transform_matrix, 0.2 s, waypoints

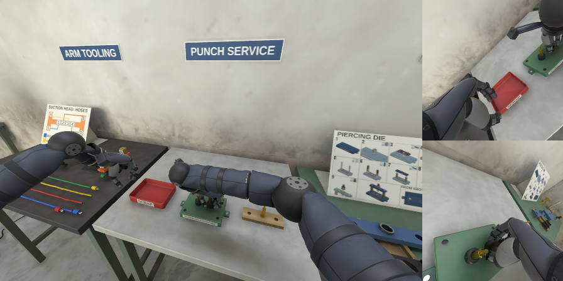R 575 37 46, 0 0 -100, 49 -87 0, 20, tips 15 29 124, 21 64 126, 4 64 126, -12 58 122, -28 60 109. L 556 341 162, 0 0 -100, -93 38 0, 30, tips 15 -24 124, 24 -70 126, 6 -69 125, -10 -40 66, -21 -39 60. Base. Camera 142 7 549, 89 5 -46, 6 -100 0
right matrix: 0.874 0.487 0.002 0.575 0.487 -0.874 -0.004 0.037 0.000 0.005 -1.000 0.046; gripper: 0.020; thumb: 0.015 0.029 0.124; index: 0.021 0.064 0.126; middle: 0.004 0.064 0.126; ring: -0.012 0.058 0.122; little: -0.028 0.060 0.109
left matrix: -0.379 -0.925 -0.003 0.556 -0.925 0.379 -0.002 0.341 0.003 0.002 -1.000 0.162; gripper: 0.030; thumb: 0.015 -0.024 0.124; index: 0.024 -0.070 0.126; middle: 0.006 -0.069 0.125; ring: -0.010 -0.040 0.066; little: -0.021 -0.039 0.060
base: 0.000 0.000 0.000

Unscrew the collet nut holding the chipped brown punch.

right matrix: 0.557 0.830 0.004 0.574 0.830 -0.557 -0.003 0.036 0.000 0.005 -1.000 0.046; gripper: 0.004; thumb: 0.016 0.039 0.122; index: 0.020 0.056 0.124; middle: 0.004 0.060 0.124; ring: -0.012 0.057 0.122
left matrix: -0.379 -0.925 -0.003 0.556 -0.925 0.379 -0.001 0.340 0.002 0.002 -1.000 0.163; index: 0.024 -0.070 0.125; middle: 0.006 -0.070 0.125; ring: -0.011 -0.040 0.066; little: -0.020 -0.039 0.060
